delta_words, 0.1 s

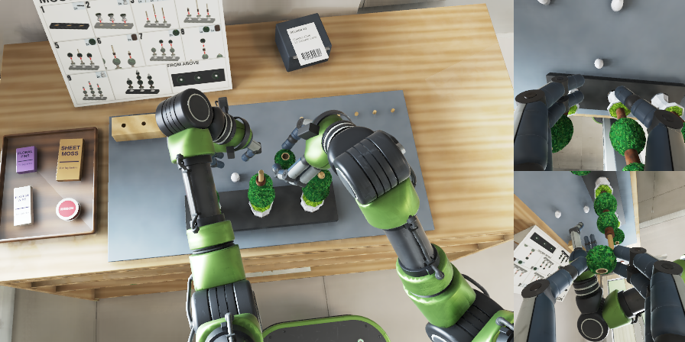R 48 749 287, -49 87 9, -19 0 -98, 29, tips 0 -22 146, 12 25 146, -12 23 147. L -58 927 354, 0 100 -1, 100 0 9, 38, tips 0 28 145, 12 -27 147, -12 -27 146. Camera 1082, -1 94 33, 100 1 0

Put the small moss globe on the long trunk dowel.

R left 21 down 2 near 8 cw 2 close 15t500506499i500496499m500495499 L down 44 away 1 cw 7 open 1t500500500i500500500m500500500
